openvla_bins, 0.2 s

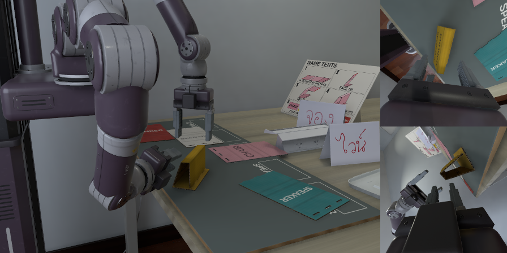R -45 82 830, 46 -15 88, -44 82 37, 30. L 9 20 905, -1 96 27, 95 9 -30, 74. Base. Camera 400, 0 -96 -27

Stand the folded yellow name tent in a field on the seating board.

122 126 129 121 137 102 81 128 139 131 127 128 126 174 128 128 128
